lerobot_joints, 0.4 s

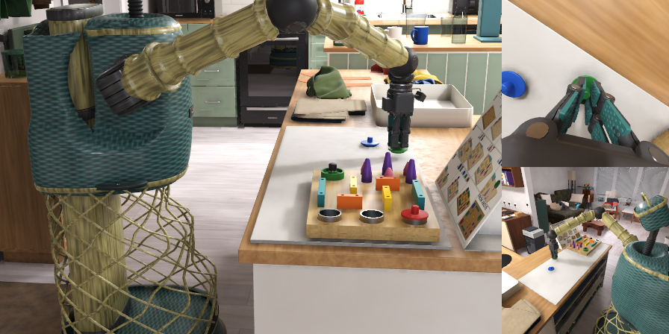R joints 118 21 53 89 -61 -67 40, 813 -42 59, 0 0 -100, 23 -97 0, 10. Torso joints 505. Base. Camera 577 -1916 562, -10 95 -30, 100 10 -2
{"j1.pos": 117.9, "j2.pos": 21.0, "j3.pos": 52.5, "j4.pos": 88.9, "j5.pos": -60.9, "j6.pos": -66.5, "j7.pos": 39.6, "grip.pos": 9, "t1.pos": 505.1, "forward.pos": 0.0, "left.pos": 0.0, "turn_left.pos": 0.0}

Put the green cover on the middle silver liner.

{"j1.pos": 118.6, "j2.pos": 21.3, "j3.pos": 53.3, "j4.pos": 88.6, "j5.pos": -60.4, "j6.pos": -68.0, "j7.pos": 39.3, "grip.pos": 0, "t1.pos": 504.3, "forward.pos": 0.0, "left.pos": 0.1, "turn_left.pos": 0.0}
